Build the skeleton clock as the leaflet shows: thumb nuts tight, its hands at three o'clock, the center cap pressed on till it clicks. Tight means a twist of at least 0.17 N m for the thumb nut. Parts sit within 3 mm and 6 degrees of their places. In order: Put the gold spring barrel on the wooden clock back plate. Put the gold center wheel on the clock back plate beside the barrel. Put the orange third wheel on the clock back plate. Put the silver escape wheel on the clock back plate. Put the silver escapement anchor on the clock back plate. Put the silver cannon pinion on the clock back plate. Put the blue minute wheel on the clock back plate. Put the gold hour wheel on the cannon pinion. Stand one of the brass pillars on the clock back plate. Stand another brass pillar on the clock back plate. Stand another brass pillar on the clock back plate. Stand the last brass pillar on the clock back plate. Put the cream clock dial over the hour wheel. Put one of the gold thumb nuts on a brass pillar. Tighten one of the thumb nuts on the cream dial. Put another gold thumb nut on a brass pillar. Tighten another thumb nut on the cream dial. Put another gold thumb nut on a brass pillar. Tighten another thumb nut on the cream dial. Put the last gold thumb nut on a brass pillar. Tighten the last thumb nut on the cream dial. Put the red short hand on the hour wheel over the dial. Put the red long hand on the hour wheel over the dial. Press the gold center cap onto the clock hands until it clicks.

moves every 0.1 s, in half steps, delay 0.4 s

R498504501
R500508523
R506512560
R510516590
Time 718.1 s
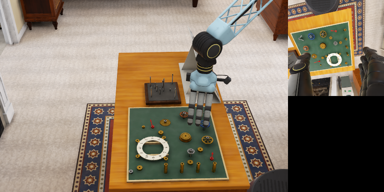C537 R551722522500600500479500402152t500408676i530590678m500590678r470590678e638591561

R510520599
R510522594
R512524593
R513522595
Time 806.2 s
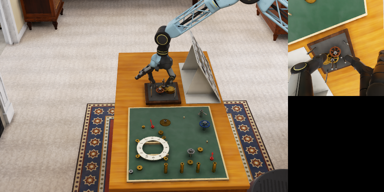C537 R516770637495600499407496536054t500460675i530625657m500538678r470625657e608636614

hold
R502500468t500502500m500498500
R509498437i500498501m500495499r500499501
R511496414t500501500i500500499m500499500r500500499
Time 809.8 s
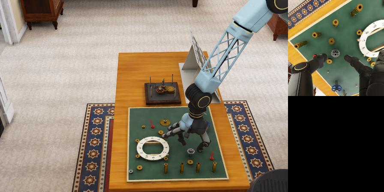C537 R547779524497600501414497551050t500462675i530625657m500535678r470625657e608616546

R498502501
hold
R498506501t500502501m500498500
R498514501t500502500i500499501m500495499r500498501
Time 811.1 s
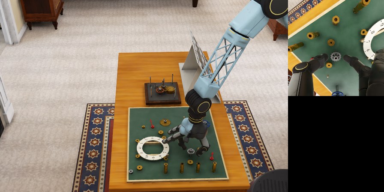C537 R548786524497600501414497552046t500464676i530620661m500533678r470625656e605621544

Rt500501500m500498500
Rt500505500m500495500
Rm500495500
Rt500505500m500495500
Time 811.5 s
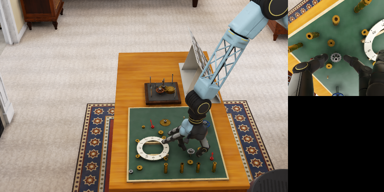C537 R548786524497600501414497552045t500464676i530625657m500533678r470625657e605621544

Rt500505500m500495500
Rt500505500m500495500
Rt500505500m500495500
Rt500501500m500499500
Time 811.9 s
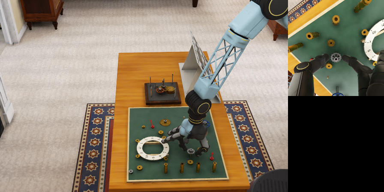C537 R548786524497600501414497552036t500469676i530625657m500528678r470625657e605621544

Rt500502499i500498502m500494498r500498502
Rt500505498i500493506m500490496r500493506
Rr500493506
Rt500506498i500492506r500492506
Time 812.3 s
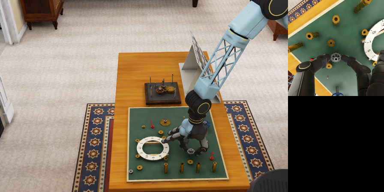C537 R548786524497600501414497552030t500472676i530625657m500525679r470625657e605621544

Ri500492506m500492498r500492506
Ri500492506r500492506
Ri500492505r500492505
Ri500492505m500491498r500492505
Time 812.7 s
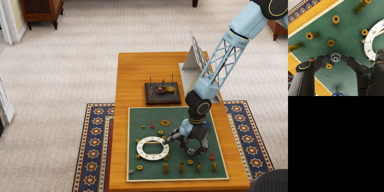C537 R548786524497600501414497552028t500472675i530618663m500524677r470618663e605621544

Rt500505499i500492505r500492505
Ri500492505r500492505
Ri500493504m500491497r500492504
hold
